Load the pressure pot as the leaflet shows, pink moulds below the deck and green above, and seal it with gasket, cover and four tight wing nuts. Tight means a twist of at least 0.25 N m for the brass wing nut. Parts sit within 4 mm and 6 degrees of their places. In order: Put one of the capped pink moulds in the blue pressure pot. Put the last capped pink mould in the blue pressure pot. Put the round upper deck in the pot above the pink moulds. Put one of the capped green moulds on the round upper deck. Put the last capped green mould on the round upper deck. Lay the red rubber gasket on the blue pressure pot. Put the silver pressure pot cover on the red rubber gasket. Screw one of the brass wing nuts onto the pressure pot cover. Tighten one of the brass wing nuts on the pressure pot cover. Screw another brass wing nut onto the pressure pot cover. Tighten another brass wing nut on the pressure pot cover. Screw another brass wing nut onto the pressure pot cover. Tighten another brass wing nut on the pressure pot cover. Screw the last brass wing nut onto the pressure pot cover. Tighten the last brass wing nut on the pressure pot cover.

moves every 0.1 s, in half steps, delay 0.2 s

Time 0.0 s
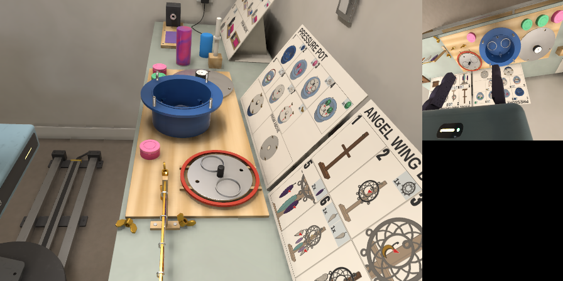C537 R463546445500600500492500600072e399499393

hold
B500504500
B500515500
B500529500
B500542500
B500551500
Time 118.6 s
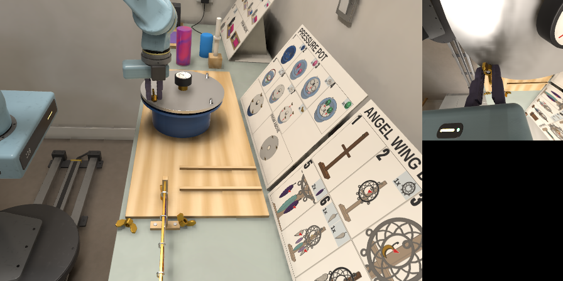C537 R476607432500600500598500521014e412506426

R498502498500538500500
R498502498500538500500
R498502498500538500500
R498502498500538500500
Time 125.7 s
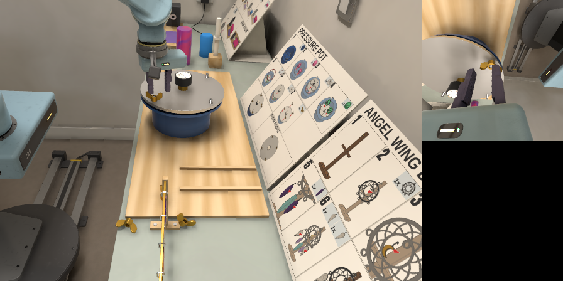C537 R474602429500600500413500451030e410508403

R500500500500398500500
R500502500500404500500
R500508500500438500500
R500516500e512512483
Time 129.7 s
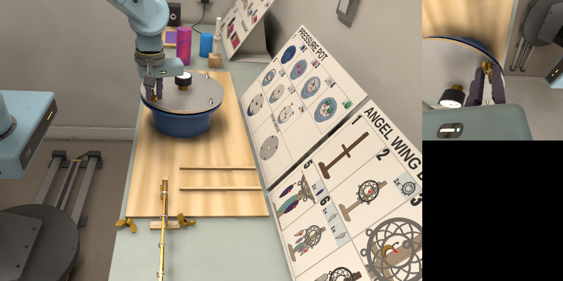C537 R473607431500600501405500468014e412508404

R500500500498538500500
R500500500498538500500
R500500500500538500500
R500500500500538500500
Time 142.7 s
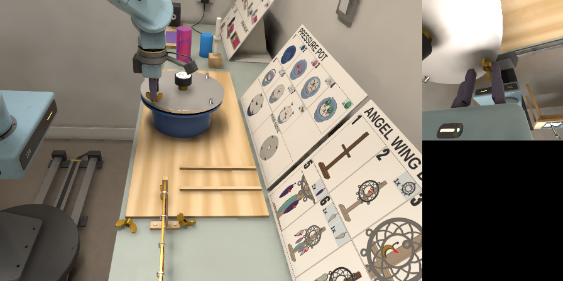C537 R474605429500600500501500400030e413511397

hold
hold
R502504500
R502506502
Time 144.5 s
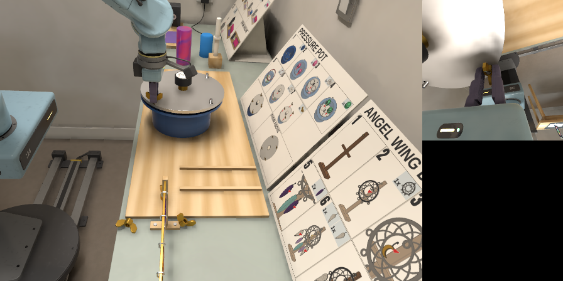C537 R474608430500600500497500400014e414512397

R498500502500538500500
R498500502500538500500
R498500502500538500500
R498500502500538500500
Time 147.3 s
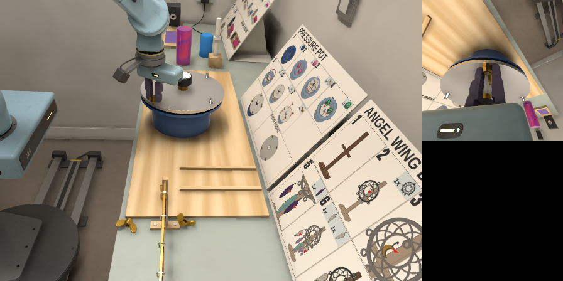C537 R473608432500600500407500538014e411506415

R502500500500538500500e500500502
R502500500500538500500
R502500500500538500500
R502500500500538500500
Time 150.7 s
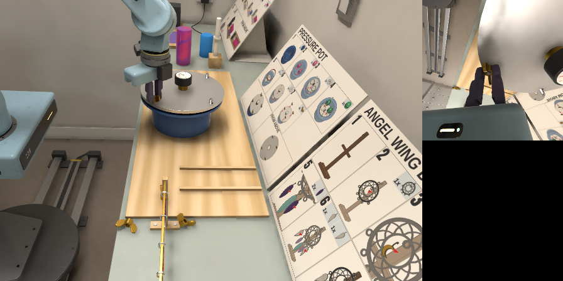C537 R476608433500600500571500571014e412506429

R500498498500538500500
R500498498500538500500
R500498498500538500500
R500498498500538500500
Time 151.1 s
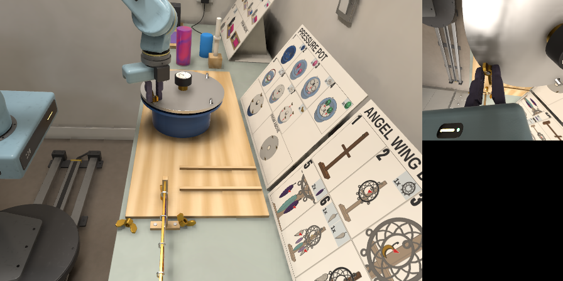C537 R476608432500600500588500548014e412506431

R500498498500536500500
R500498498500536500500
R500498498500538500500
R500498498500538500500
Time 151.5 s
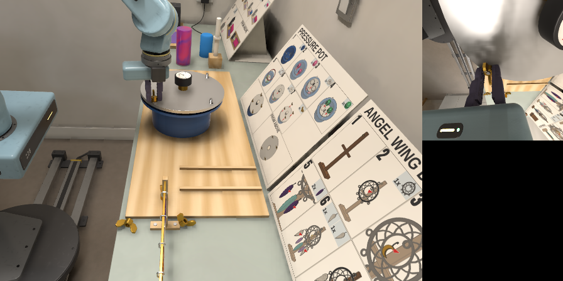C537 R476608432500600500597500525014e412506433

R500498498500538500500
R500498498500538500500
R500498498500536500500
R500498498500538500500
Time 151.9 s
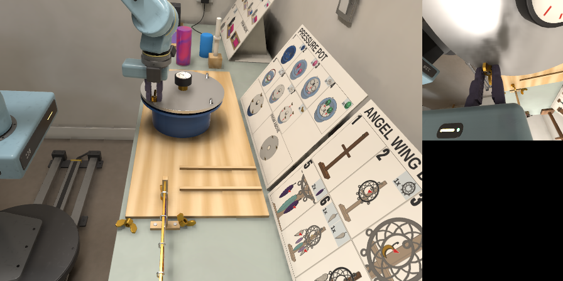C537 R476608431500600500600500493014e412506436

R500498498500538500500
R498498498500538500500
R498498498500536500500
R498498498500536500500
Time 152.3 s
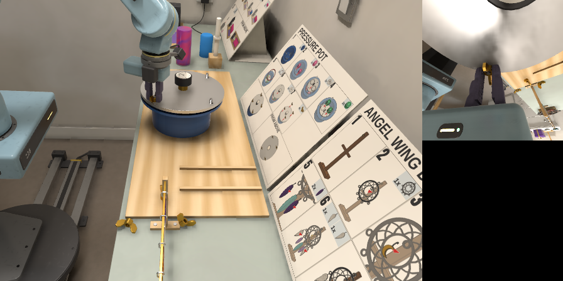C537 R476608431500600500594500465014e412507438

R498498498500538500500
R498498500500538500500
R498498500500538500500e498498502
R498498500500538500500
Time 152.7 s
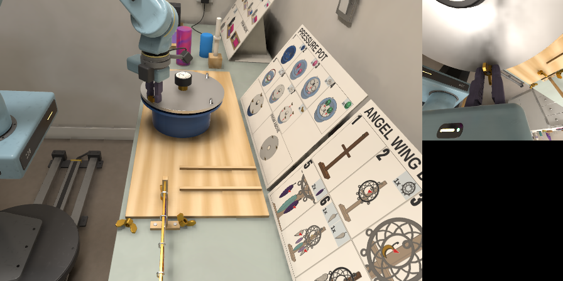C537 R476608430500600500580500440014e412507440

R498498500500538500500
R498498500500538500500
R498498500500538500500
R498498500500536500500
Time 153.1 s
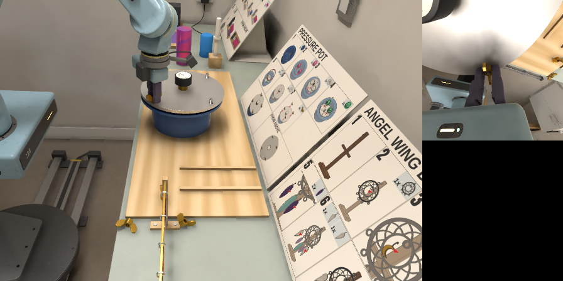C537 R475608430500600499560500420014e412507441

R498498500500536500500
R498498500500538500500
R498498500500538500500
R498498500500538500500
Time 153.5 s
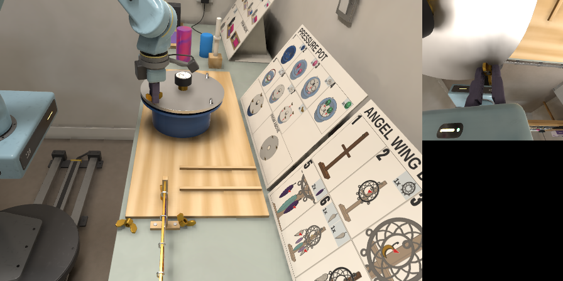C537 R475608430500600500535500406014e412507444

R498498500500536500500
R498498500500528500500
R500498500500520500500
R500498500500512500500
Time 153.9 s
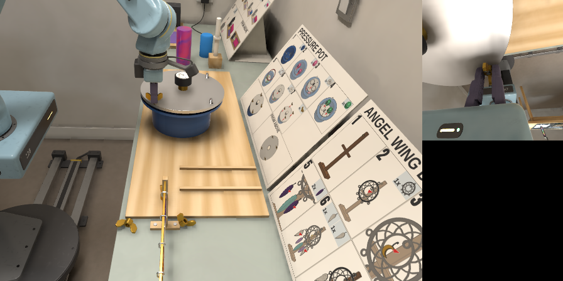C537 R475608430500600500511500401014e412508446

hold
hold
R500498500500500498516
hold
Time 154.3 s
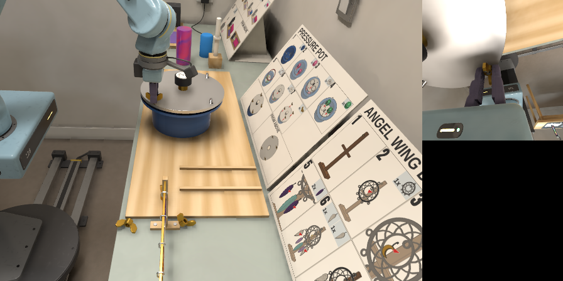C537 R474608430500600500501500400014e412508447

hold
hold
hold
hold
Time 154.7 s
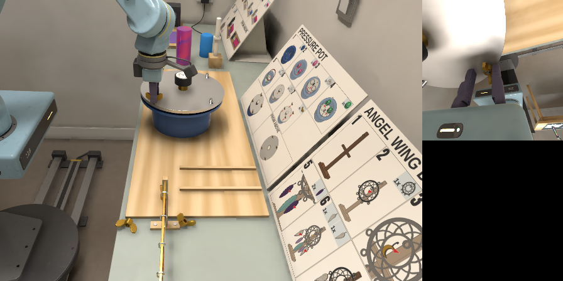C537 R474608429500600500501500400031e412508447

hold
R500496500
R500492498
R500482498
R500474498
R500472498
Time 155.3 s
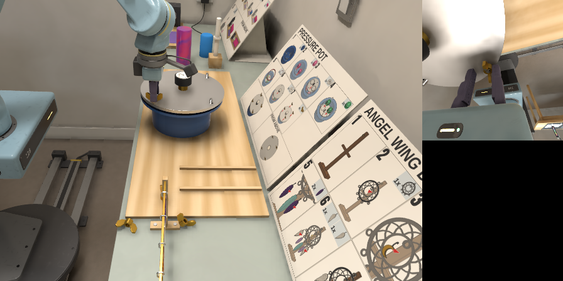C537 R474607429500600500501500400031e411507447

R500480498500492500500
R500490500500454502500
R500498500500416502500
R500500498500396500500
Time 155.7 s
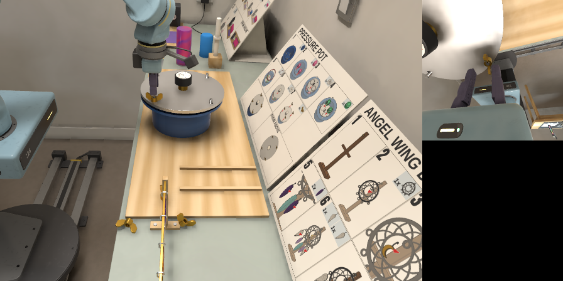C537 R474602429500600500508500400031e408506446

R500500500500394500500
R500500500500392500500
R500500500500394500500
R500500500500394500500
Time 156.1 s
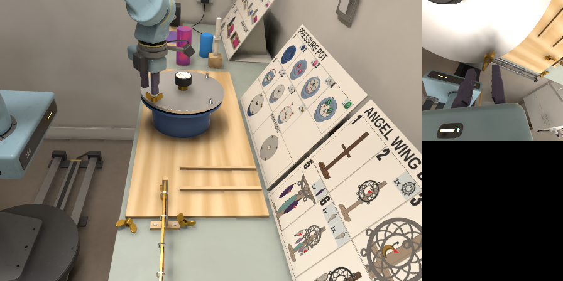C537 R474602429500600500575500434031e408504440

R500500500500394500500
R500500500500392500500
R500500500500392500500
R500500500500392500500
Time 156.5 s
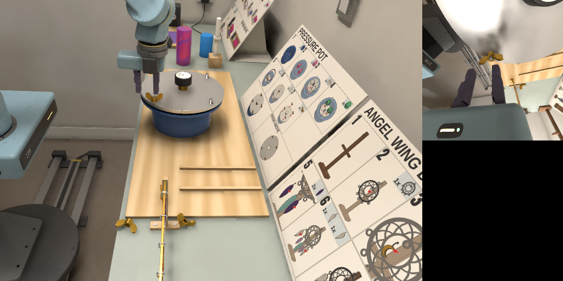C537 R475602429501600500600499499031e408504434

R500500500500392500500
R500500500500392500500
R500500500500392500500
R500500500500392500500
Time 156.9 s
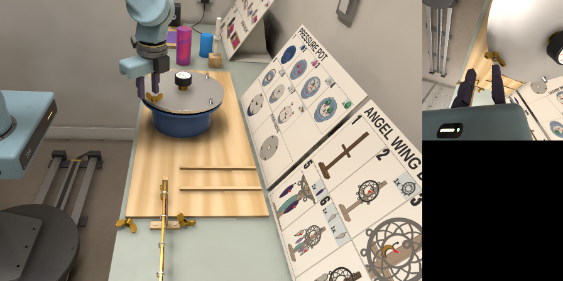C537 R475602429500600501562499579031e408503429

R500500500500392500500
R500500500500394500500
R500500500500394498500
R500500500500394498500
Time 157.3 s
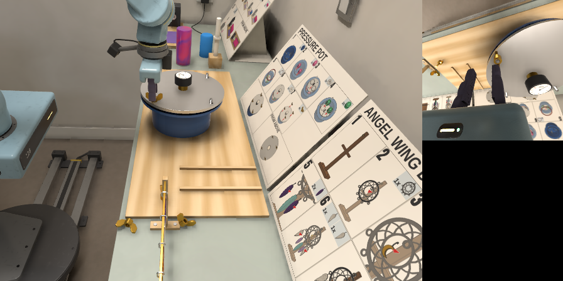C537 R475602429500600501485499599031e408504424

R500500500500394500500
R500502500500394500500
R500502500500392500500
R500500500500392500500e502504468
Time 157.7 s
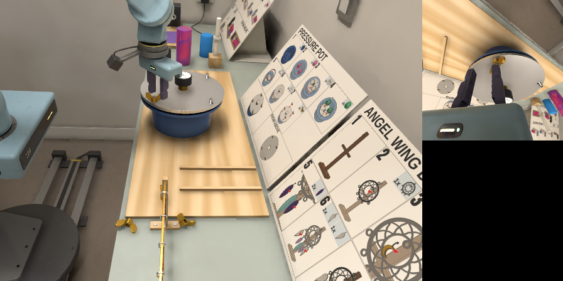C537 R475602429500600501425499566031e408504419

R500500498500394498500
R500500498500392498500
R498500500500394500500
R498500500500394500500
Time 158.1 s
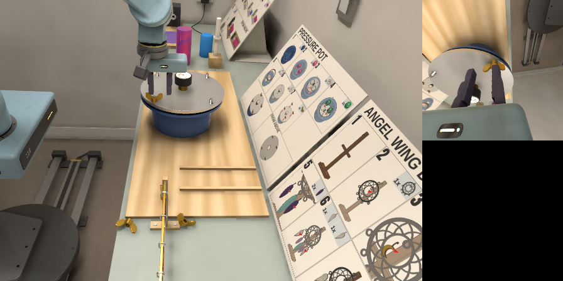C537 R475602429500600500402500480031e409505413

R500500500500392500500
R500500500500392500500
R500500500500398500500
R500500500500422500500
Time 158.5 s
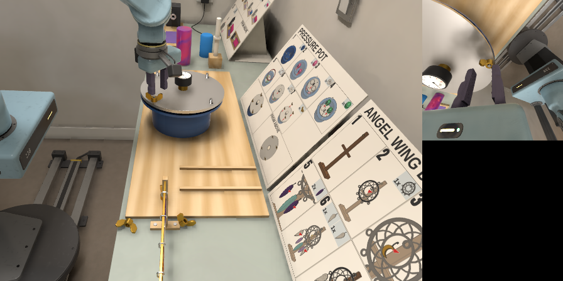C537 R474602429500600500447500415031e409506407

R502500500500448500500
R500500500500464500500
R498500500500466502500e506516464
R500502502500464502500e516536427
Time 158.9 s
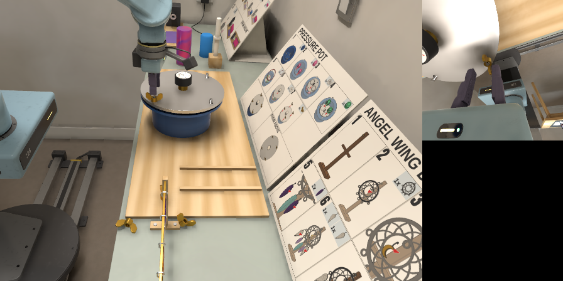C537 R475602429500600500497500400031e410508402

R502502498500468500500e521552408
R502502498500480500500e515540435
R502508500
R502518502500500500500
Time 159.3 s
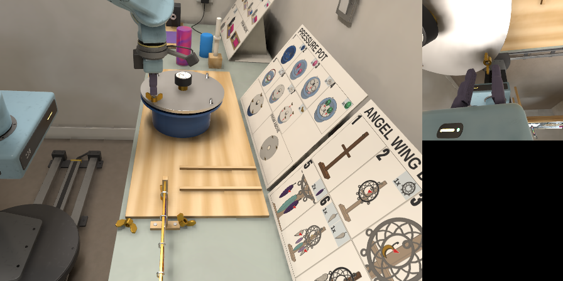C537 R474602429500600499519500402031e413514390

R500526502
R500524502
R500518504
R500512502
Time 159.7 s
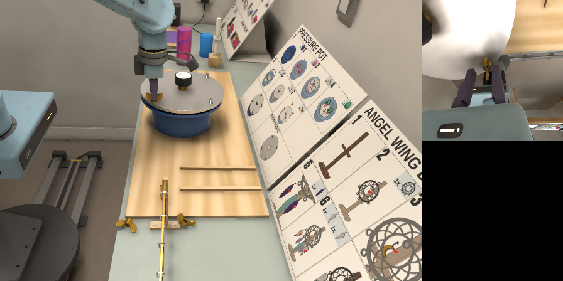C537 R475606429500600500522500403031e415518386

hold
R500502500
hold
hold
R500500500500500500470
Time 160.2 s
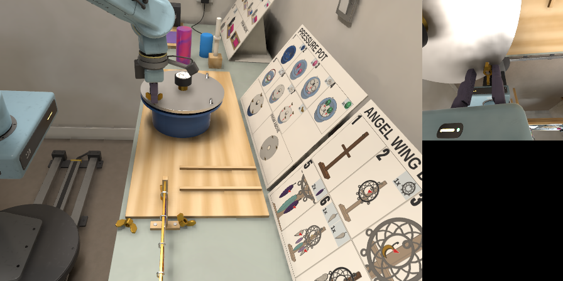C537 R475608430500600500522500402031e417519386

hold
hold
hold
hold
hold
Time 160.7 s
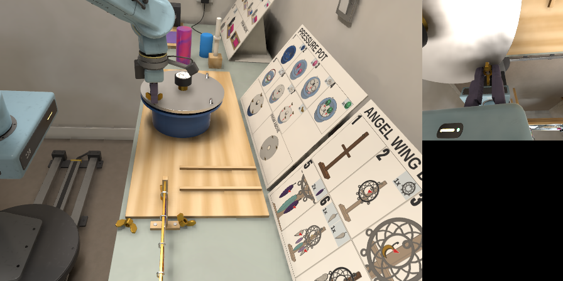C537 R475608430500600500522500402015e417519386

hold
hold
R500500500500508500500
R500500500500518500500
R500500500500528500500
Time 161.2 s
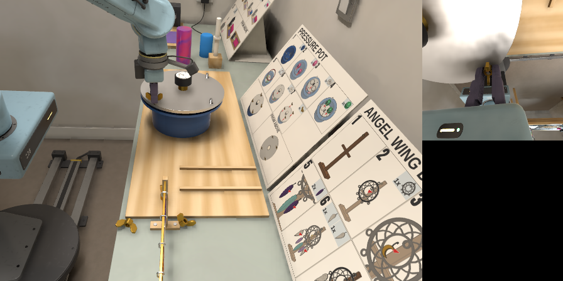C537 R475608430500600500522500402014e417519386

R500498500500534500500
R500498500500538500500
R500500500500538500500
R500498500500538500500
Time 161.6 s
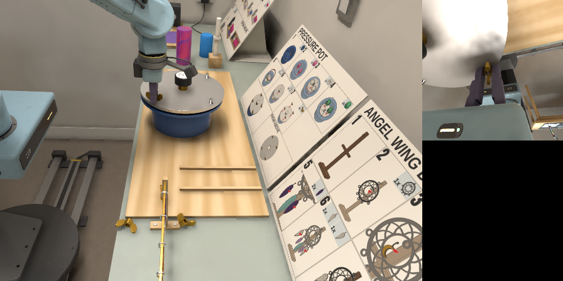C537 R474608430500600500504500400014e416518388

R500498500500540500500
R500498500500540498500e497494506
R500500500500538498500
R500500500500538500500
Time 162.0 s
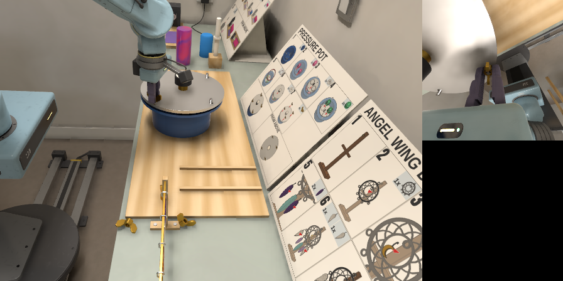C537 R474608430499600500471500404014e416516390

R498500502500540500500
R498500502500540500500
R498500500500538500500
R498500500500538500500
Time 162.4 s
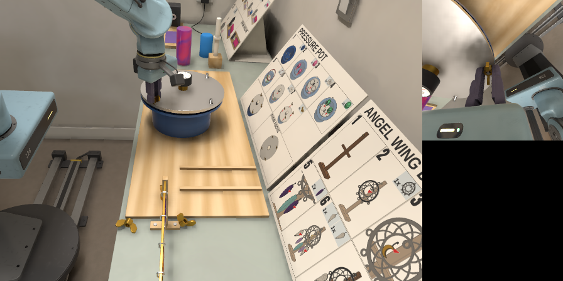C537 R473609430500600500448500414014e415515392

R498500500500538500500
R498498500498538500500
R500498500498538500500
R500498500500538500500
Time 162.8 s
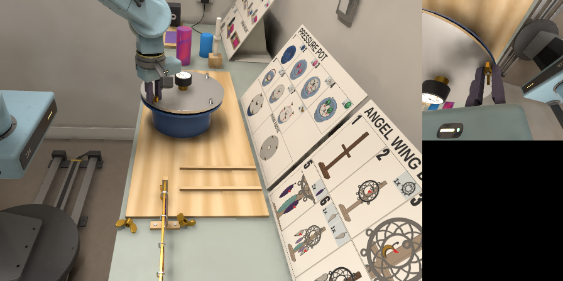C537 R473609430500600500424500435014e414513395

R500498500500540500500
R500498500500540500500
R500498500500538500500
R500498500498538500500
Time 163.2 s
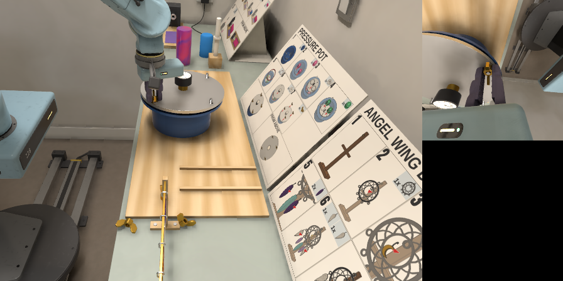C537 R473609431500600500410500456014e414511398

R500498500498538500500
R500498500500538500500
R500498500500540500500
R500498500500540500500
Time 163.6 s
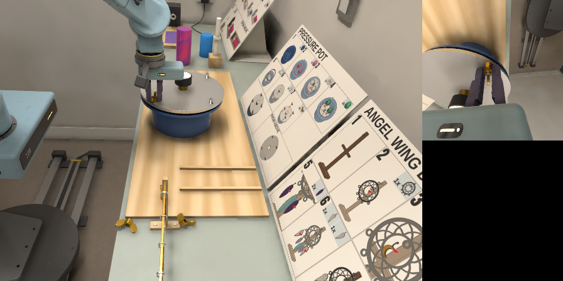C537 R473609431500600500401500487014e413510401

R500500500498538500500e499498508
R500500500498538500500
R500500500500538500500
R500500500500538500500
